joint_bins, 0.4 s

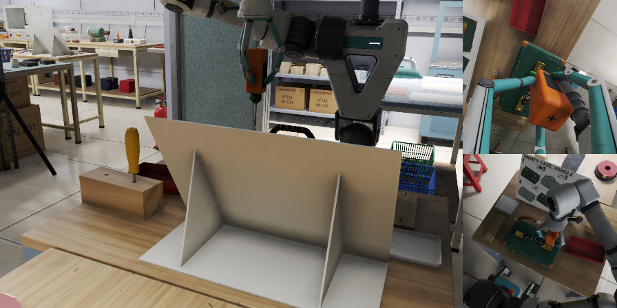R joints 129 54 -98 111 -63 102 60, 410 -189 1057, -7 0 -100, -100 3 7, 35, tips 0 -16 197, 25 14 199, -23 14 199. Torso joints 255. Camera 1371 243 1222, -84 -43 -32, -46 89 1

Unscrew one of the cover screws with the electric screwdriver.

127 127 128 127 128 128 128 30 128 128 128 128 128 128 128 128 128 128
